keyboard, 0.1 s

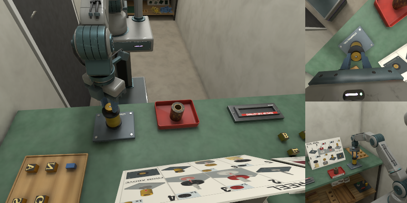R -119 431 334, 0 100 0, 88 0 -48, 30. Camera 562, 3 77 64, 100 -4 0

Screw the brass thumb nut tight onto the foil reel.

> f1 e11 x6
